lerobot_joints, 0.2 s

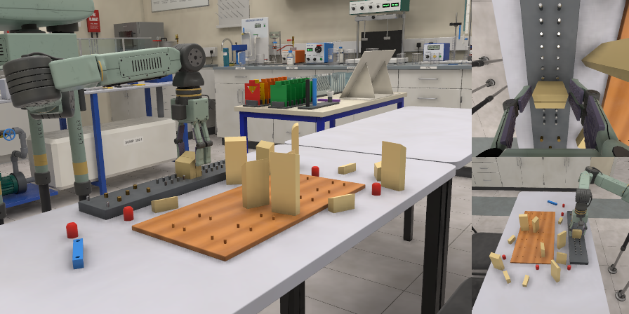R joints 40 99 -80 119 -77 95 -9, 615 142 820, 0 -1 -100, 100 -2 0, 67. Torso joints 549. Base. Camera 1468 -701 1081, -63 75 -22, 77 64 -4
{"j1.pos": 40.3, "j2.pos": 99.3, "j3.pos": -79.9, "j4.pos": 118.7, "j5.pos": -76.8, "j6.pos": 94.7, "j7.pos": -9.1, "grip.pos": 56, "t1.pos": 549.1, "forward.pos": 0.0, "left.pos": 0.0, "turn_left.pos": 0.0}

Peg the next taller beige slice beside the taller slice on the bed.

{"j1.pos": 40.1, "j2.pos": 101.2, "j3.pos": -77.2, "j4.pos": 117.2, "j5.pos": -74.0, "j6.pos": 96.5, "j7.pos": -9.2, "grip.pos": 60, "t1.pos": 549.2, "forward.pos": 0.0, "left.pos": 0.0, "turn_left.pos": 0.0}
